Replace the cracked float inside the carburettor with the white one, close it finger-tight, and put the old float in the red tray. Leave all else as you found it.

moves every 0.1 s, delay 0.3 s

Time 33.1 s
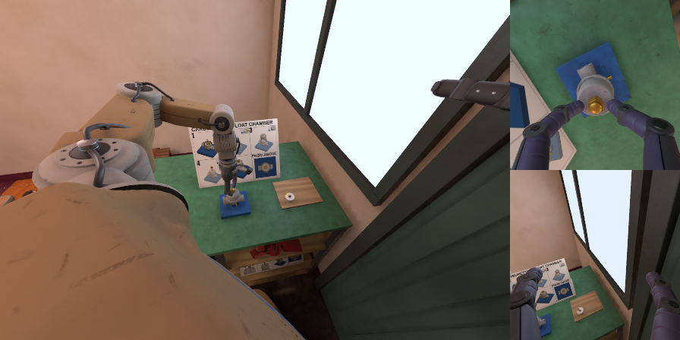C544 R568518293514527595597516481126t500426646i500574647e603495200 L476636360500600500480500402029t500524646i500478647e429544351 E549545

L499498499500557500500
L499498498500557500500
L500498498500558499500e501495501
L500499499500557499500
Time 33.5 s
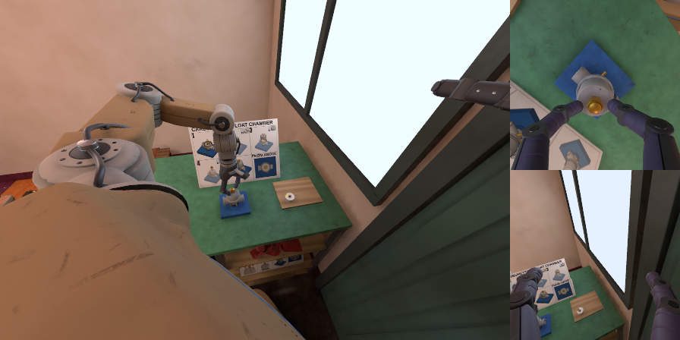C544 R568518293514527595597516481126t500426646i500574647e603495200 L476636360500600500431500428029t500523646i500477647e429544351 E549545

L500498499501558500500
L500498498501558500500
L500499498500558500500
L499499499500557500500
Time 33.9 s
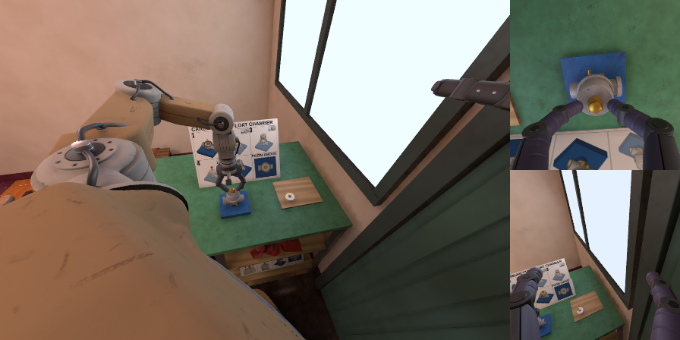C544 R568518293514527595597516481126t500426646i500574647e603495200 L476636360500600500400501507029t500523646i500477647e429543351 E549545

L500498499500557500500
L500498499501558500500
L500498498501557500500e504496502
L500498498500558500500
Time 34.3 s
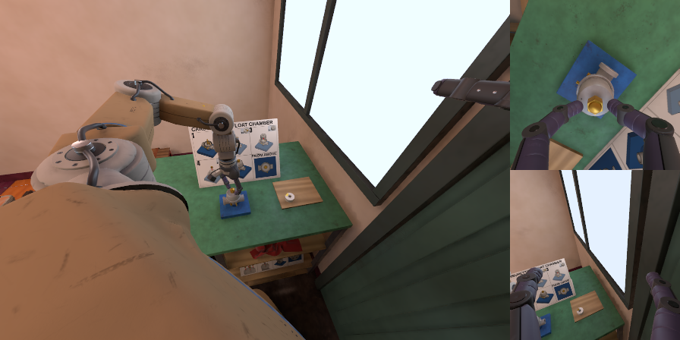C544 R568518293514527595597516481126t500426646i500574647e603495200 L476636360500600500442501581029t500523646i500477647e429543351 E549545

L500498499500557500500
L499499499501557500500
L499499499501558500500
L500498498500558500500
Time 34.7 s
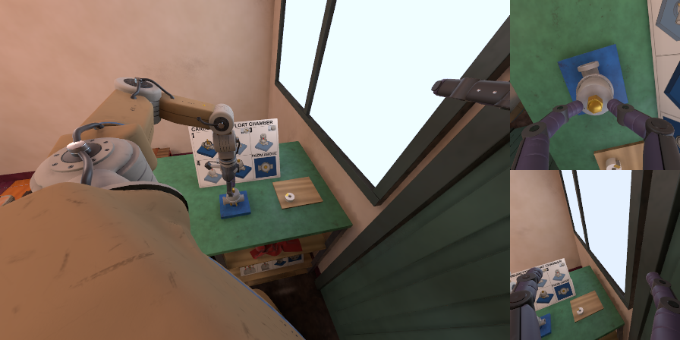C544 R568518293514527595597516481126t500426646i500574647e603495200 L476635360500600500525500597029t500523646i500477647e430542351 E549545

L500498498500557500500
L500498499500557500500e502496501
L500498499500558500500
L500498499501558500500
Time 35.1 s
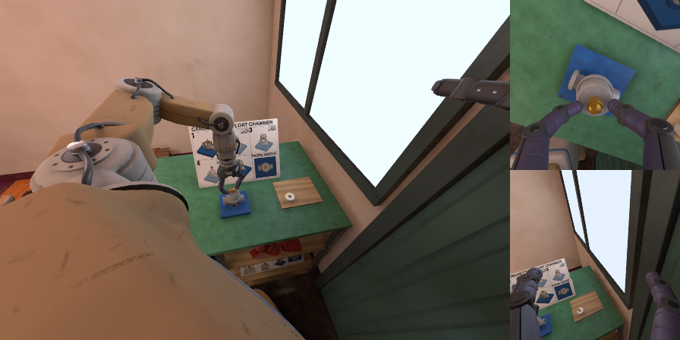C544 R568518293514527595597516481126t500426646i500574647e603495200 L476635360500600500590500544029t500523646i500477647e430542351 E549545

L500499498501558500500
L500498498500545500500
L500498499500521500500
hold
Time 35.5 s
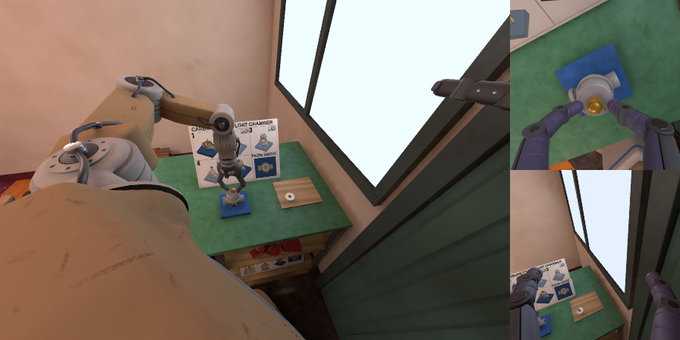C544 R568518293514527595597516481126t500426646i500574647e603495200 L476636360500600500591500458029t500523646i500477647e430541351 E549545

hold
hold
Lt500495500i500505500
hold
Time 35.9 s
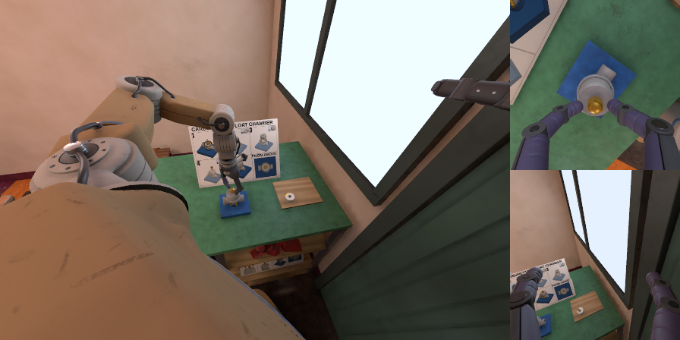C544 R568518293514527595597516481126t500426646i500574647e603495200 L476636361500600500575500434029t500523646i500477647e430541351 E549545

Lt500495500i500505500
Lt500495500i500505500
Lt500495500i500505500
Lt500498500i500505500
Li500502499
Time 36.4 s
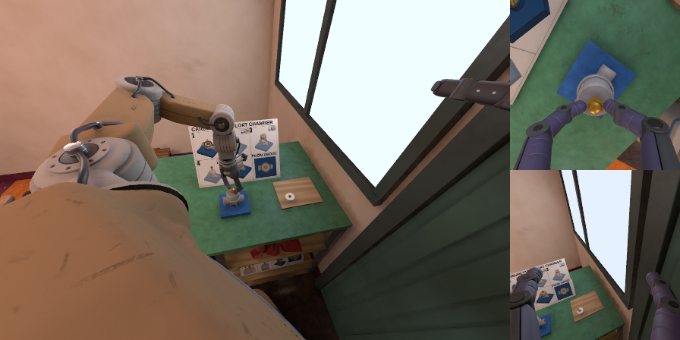C544 R568518293514527595597516481126t500426646i500574647e603495200 L476636361500600500575500434019t500518646i500483647e430541351 E549545

Lt500492497i500512495
Lt500484493i500522489
Lt500479490i500528485
L500498498500493500500i500527486
L500498498500479500500
L500498498500466500500t500481491
L500498498500456500500
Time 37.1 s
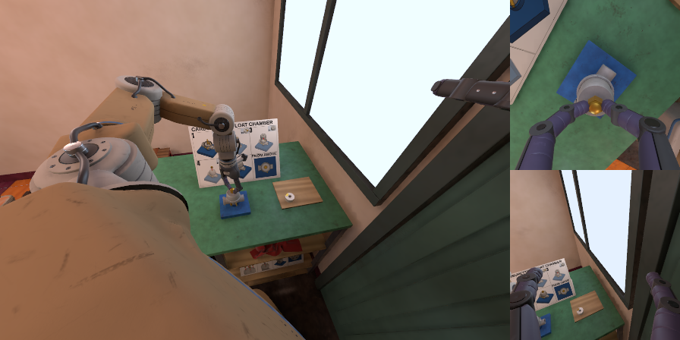C545 R568518293514527595597516481126t500426646i500574647e603495200 L476636360500600500581500441013t500515646i500486646e430541351 E549545

L500498498500450500500e501497501
L500498498500448500500
L500497498500448500500
L500498499500448500500
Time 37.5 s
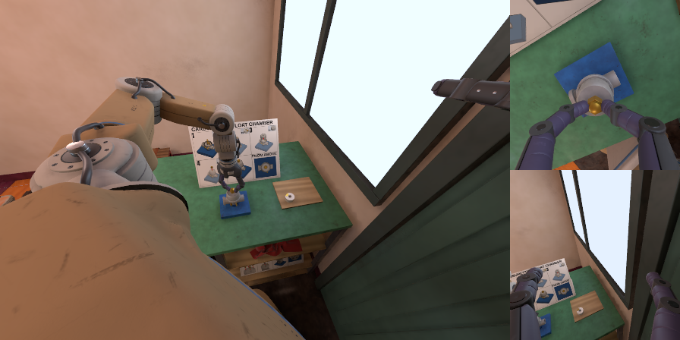C545 R568518293514527595597516481126t500426646i500574647e603495200 L476636360500600500600500494013t500515645i500486646e430541351 E549545

L500498499500448500500
L500497498501449500500
L500498498501448500500
L500498499500449500500
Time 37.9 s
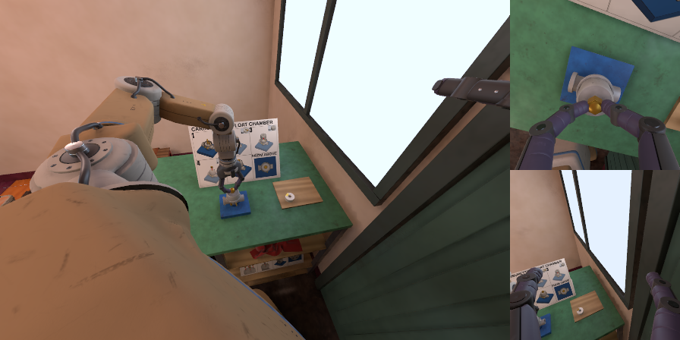C545 R568518293514527595597516481126t500426646i500574647e603495200 L476635360500600500575500566013t500515645i500486646e430542351 E549545

L500497499500448500500
L500498499500449500500e502498501
L500498499500448500500
L500497499500448500500
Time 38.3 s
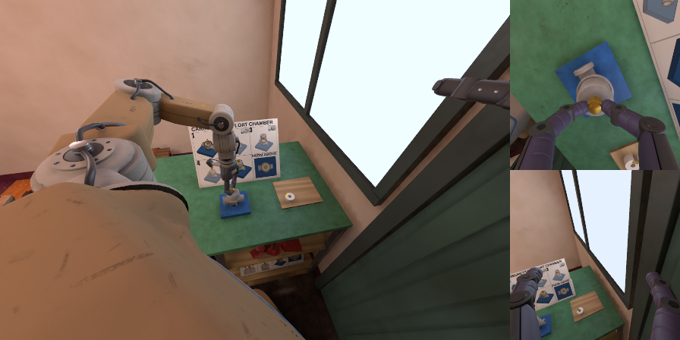C544 R568518293514527595597516481126t500426646i500574647e603495200 L476635360500600500506500600013t500515645i500486646e429543351 E549545

L500498499500449500500
L500498499500448500500
L500497499500448500500
L500498499500448500500
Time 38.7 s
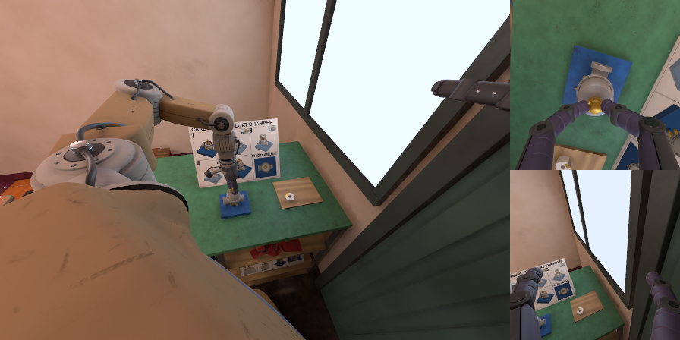C544 R568518293514527595597516481126t500426646i500574647e603495200 L476636360500600500434500575013t500515645i500486646e429543351 E549545

L500498499500447500500
L500497499500448500500e502499501
L500498499500449500500
L500498499500448500500
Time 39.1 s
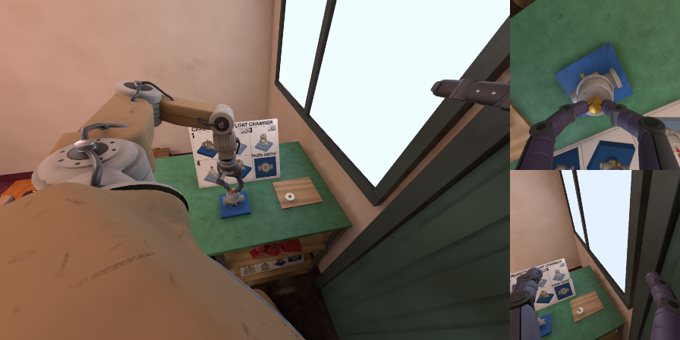C544 R568518293514527595597516481126t500426646i500574647e603495200 L476636360500600500400500505013t500515645i500486646e429544351 E549545

L499498499500447500500
L500498499500449500500
L500498498500460500500
L500498498500481500500
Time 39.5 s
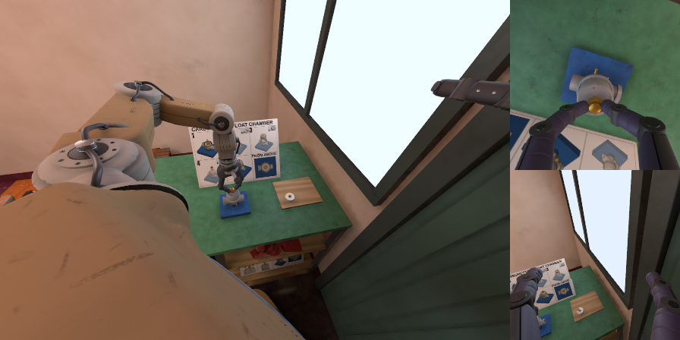C544 R568518293514527595597516481126t500426646i500574647e603495200 L476635360500600500425500434013t500515645i500486646e429544351 E549545

hold
hold
hold
hold
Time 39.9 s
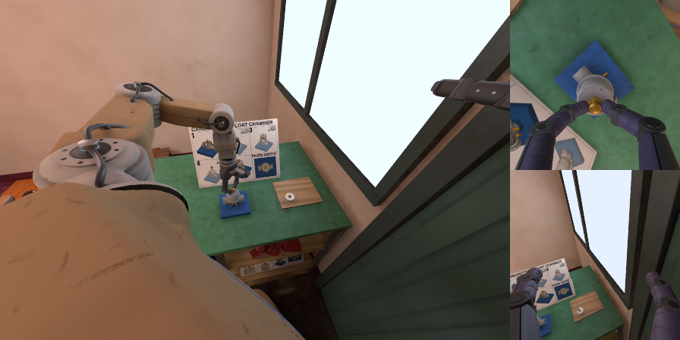C544 R568518293514527595597516481126t500426646i500574647e603495200 L476635360500600500455500411013t500515645i500486646e429544351 E549545

hold
L499499498
hold
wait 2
L499497499
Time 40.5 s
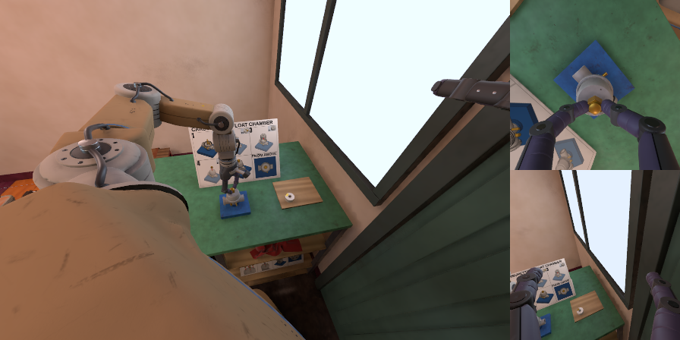C544 R568518293514527595597516481126t500426646i500574647e603495200 L476635360500600500454500411013t500515645i500486646e429544351 E549545

L499494499
L500494498
L500496498
hold
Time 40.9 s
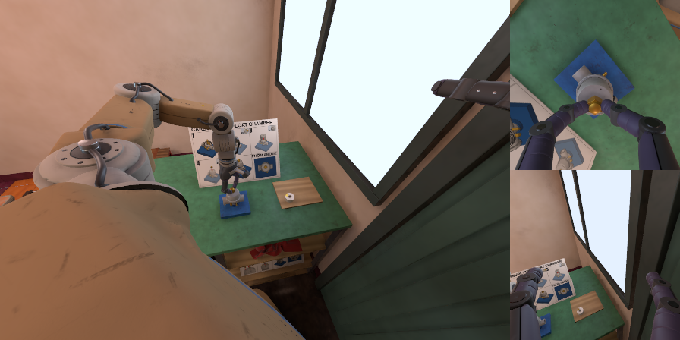C544 R568518293514527595597516481126t500426646i500574647e603495200 L476634360500600500454500411013t500515645i500486646e428544350 E549545

hold
L503490498501506500500
L507483498501513500500
L514487498500525500500e515495506
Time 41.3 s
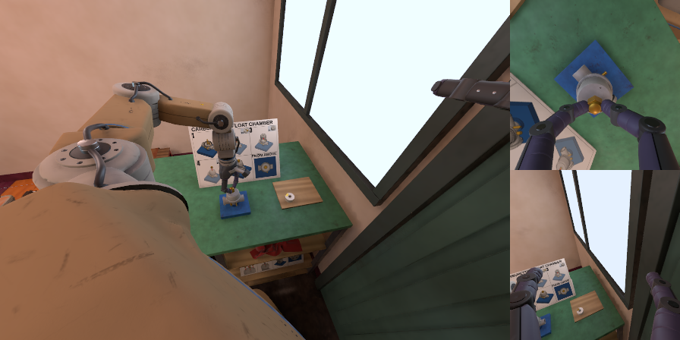C545 R568518293514527595597516481126t500426646i500574647e603495200 L476634360500600500454500411013t500515645i500486646e428544350 E549545

L521495498500538500500e522493508
L525500499500544500500e528493509
L526503498500546500500
L525506498500546500500
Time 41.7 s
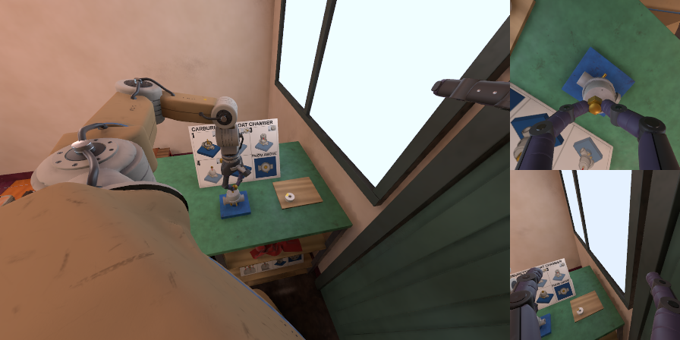C544 R568518293514527595597516481126t500426646i500574647e603495200 L482630360500600500425500434013t500515645i500486646e433541353 E549545

L525508498500548500500
L525510498501548500500
L525513497501546499500
L525519497500546500500
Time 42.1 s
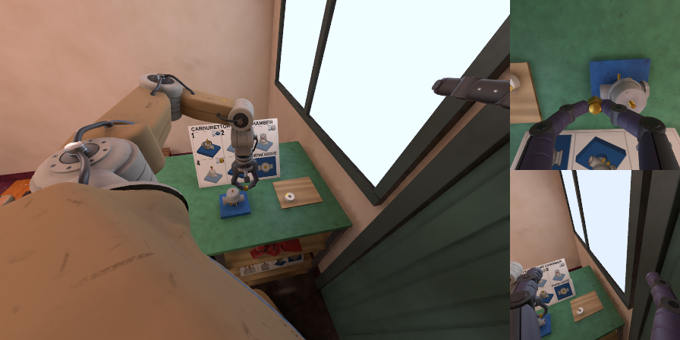C544 R568517293514527595597516481126t500426646i500574647e603495200 L493633360500600499400500499013t500515645i500486646e445541355 E549545

L525525498500545500500
L520531498501537499500
L514535498501528499500
L508533499501517499500
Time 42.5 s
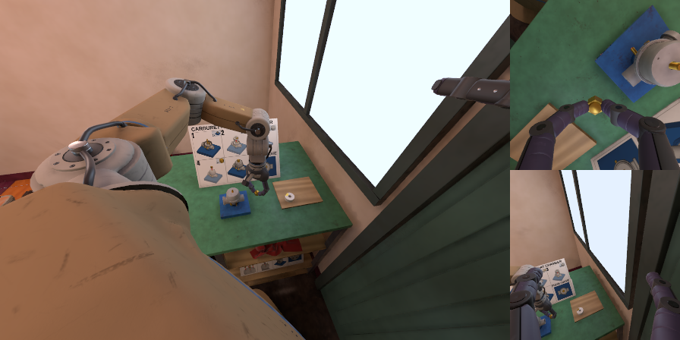C544 R568518293515527595597516481126t500426646i500574647e602495200 L504642360499600499422500563013t500515645i500486646e458545355 E549545

L504529499501508499500
L501521498
L500515498
L500507499500500500500
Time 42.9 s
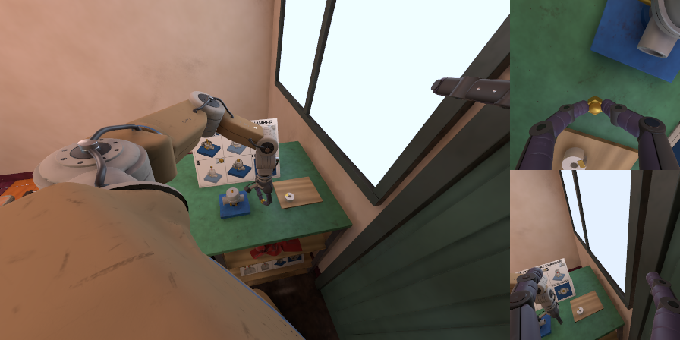C544 R568517293514527595597516481126t500426646i500574647e602495200 L508657359500600500444500583013t500515645i500486646e466553353 E549545

hold
hold
L499498499501500499500
hold
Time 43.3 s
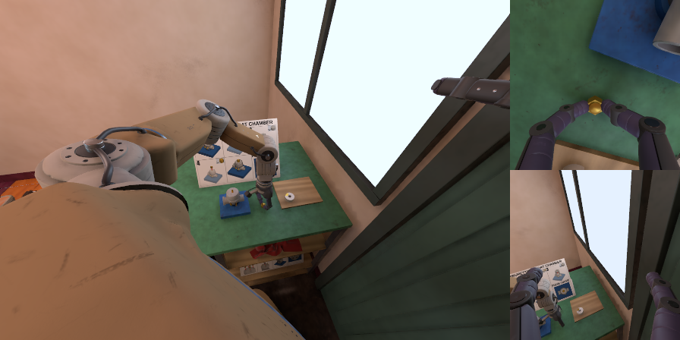C544 R568517293514527595597516481126t500426646i500574647e602495200 L509662359500600500444500583013t500515645i500486646e468556352 E549545

hold
L500498498t500486494i500521491
Lt500495498i500507497
Lt500501500i500499500
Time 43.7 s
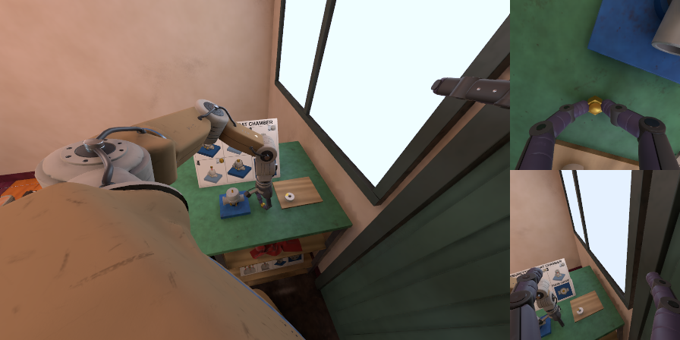C544 R568518293514527595597516481126t500426646i500574647e602495200 L508662360500600500444500583013t500515645i500486646e467556353 E549545

Lt500503500i500497500
Lt500505500i500496500
Lt500518500i500483500
Lt500525500i500475500
Lt500520500i500479500
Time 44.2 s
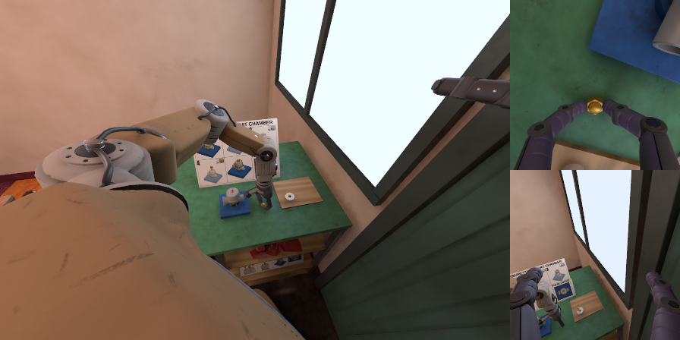C544 R568518293514527595597516481126t500426646i500574647e602495200 L508661359500600500444500583019t500518646i500483646e467556353 E549545

Lt500510500
hold
L500496499
L500485499500501500500
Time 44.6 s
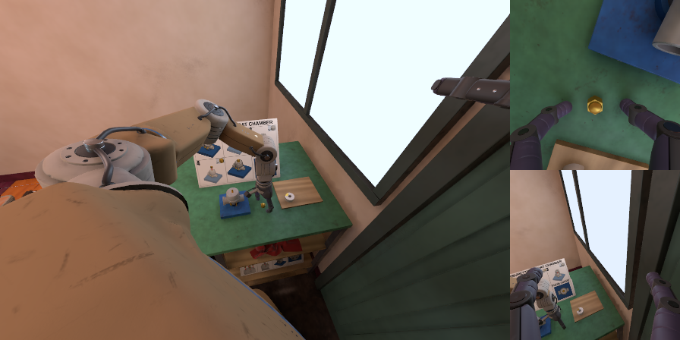C544 R568518293514527595597516481126t500426646i500574647e602495200 L508661359500600500444500583065t500542646i500460647e467556353 E549545

L498471498500503500500
L493459498501513500500e486473506
L488453497503525499500e481468507
L483458497505536498500
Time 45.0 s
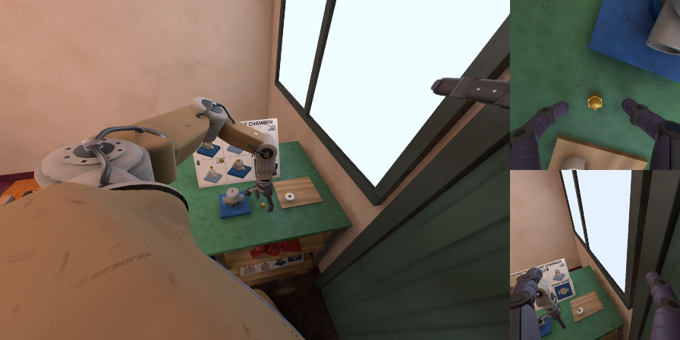C545 R568518293514527595597516481126t500426646i500574647e602495200 L508655359501600500446500584066t500542646i500459646e465553354 E549545

L479466496506545499500
L478475496507548500500
L477482496507549501500
L478486496508548501500
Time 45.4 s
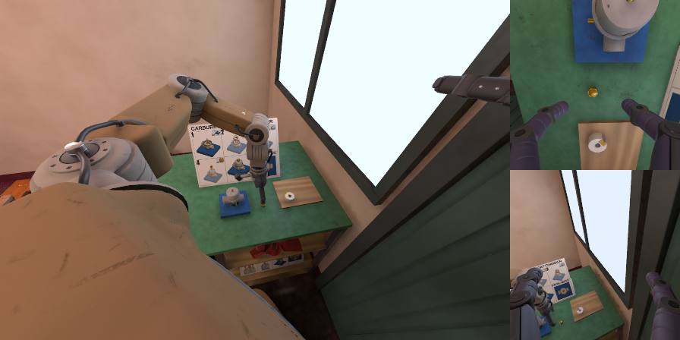C544 R568517293514527595597516481126t500426646i500574647e602495200 L502637359505600506493494600066t500542646i500459646e452540356 E549545

L478488496509549502500e470494495
L478490496510548503500e470497493
L478492496511547503500e468500490
L478493496512547504500
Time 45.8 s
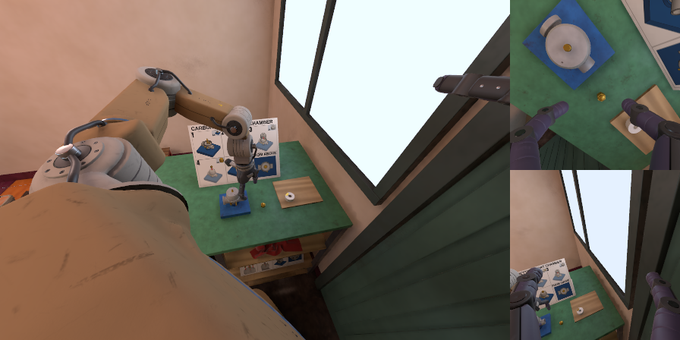C545 R568517293514527595597516481126t500426646i500574647e603495200 L492632358511599513562483577066t500542646i500459646e438537354 E549545

L479494496513547505500
L479495497513547506500
L479496497514546507500
L481498497514542507500
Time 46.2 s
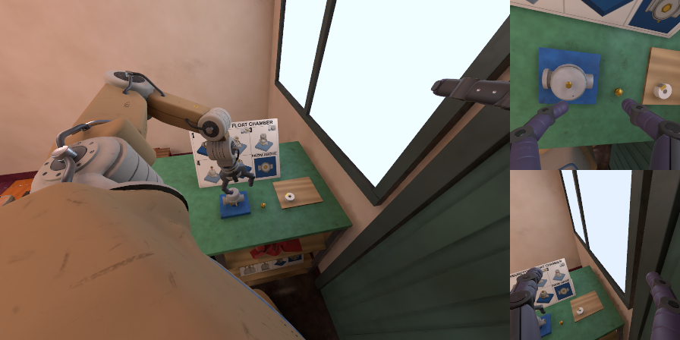C544 R568518293514527595597516481126t500426646i500574647e603495200 L483629357517596521597480514066t500542646i500459646e423539348 E549545

L484500498512537507500
L488505499510529506500
L493508500507519504500
L496505500504510502500
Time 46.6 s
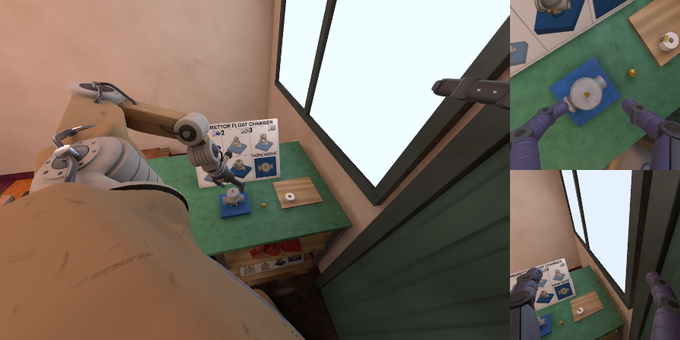C544 R568518293514527595597516481126t500426646i500574647e603495200 L475629356522594527587494451066t500542646i500459646e410542340 E549545

hold
hold
hold
L502506501
